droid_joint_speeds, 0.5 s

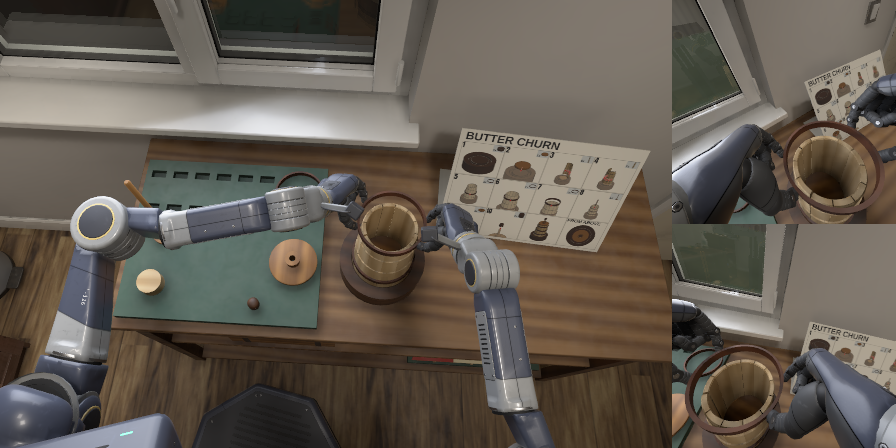R joints 65 92 -81 85 96 -56 30, 582 -280 292, 2 41 -91, 100 -6 0, 29, tips 16 16 124, 15 77 125, 6 44 74, -10 40 66, -21 39 60. L joints 4 95 -87 69 67 -60 78, 592 -139 289, -2 -42 -91, -100 4 0, 30, tips 12 -16 124, 14 -78 125, 7 -44 71, -10 -41 63, -21 -40 57. Torso joints 601. Base. Camera 187 -196 1195, 37 10 -92, 26 -97 0

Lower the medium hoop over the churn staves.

[0.02, -0.04, -0.08, 0.03, -0.03, 0.08, 0.00, 0.86, -0.002, -0.001, 0.000, 0.000, 0.000, 0.000, 0.000, 0.000, 0.000, 0.000, 0.000, 0.000, 0.000, 0.000, 0.000, 0.01, -0.05, -0.04, 0.04, -0.06, 0.04, 0.05, 0.73, -0.002, 0.001, 0.000, 0.000, 0.000, 0.000, 0.000, 0.000, 0.000, 0.000, 0.000, 0.000, 0.000, 0.000, 0.000, 0.000, 0.000, 0.000, 0.000]
